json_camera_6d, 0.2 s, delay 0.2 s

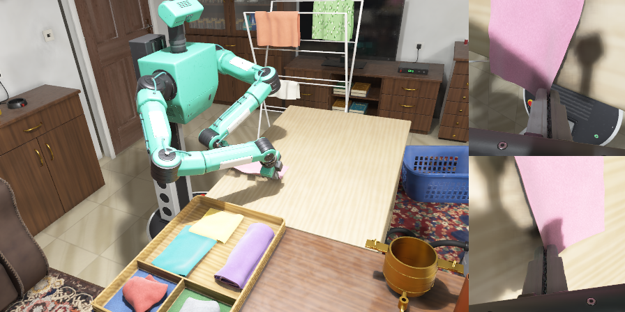R 173 82 1542, 30 50 81, 36 -85 39, 2. L -37 38 1643, 29 51 81, -37 84 -39, 2. Base. Camera 1668, -7 -86 -51
{"right": {"position": [0.173, 0.082, 1.542], "rotation": [-0.883, -0.178, 0.435, 0.363, -0.846, 0.391], "gripper": 0.002}, "left": {"position": [-0.037, 0.038, 1.643], "rotation": [0.882, 0.189, -0.432, -0.372, 0.842, -0.391], "gripper": 0.002}, "base": [0.000, 0.000, 0.000]}

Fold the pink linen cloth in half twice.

{"right": {"position": [0.171, 0.086, 1.542], "rotation": [-0.883, -0.182, 0.433, 0.361, -0.853, 0.378], "gripper": 0.002}, "left": {"position": [-0.038, 0.044, 1.643], "rotation": [0.880, 0.188, -0.436, -0.370, 0.848, -0.380], "gripper": 0.000}, "base": [0.000, 0.000, 0.000]}
